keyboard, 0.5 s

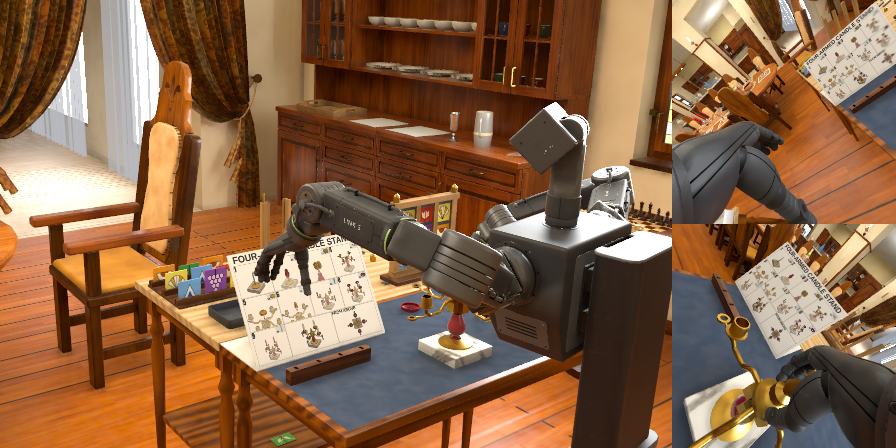R 346 719 1911, 4 100 -1, -89 4 45, 31, tips 13 17 104, 20 61 106, 5 61 105, -8 34 55, -19 33 48. L -73 513 1347, 0 100 0, 71 0 -70, 81, tips 13 10 103, 18 -89 104, 3 -90 105, -11 -90 102, -24 -88 86. Base. Camera 918, 1 28 96, 100 -3 0

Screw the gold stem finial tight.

R> a2 w1 q56 x1 little 1 0 1
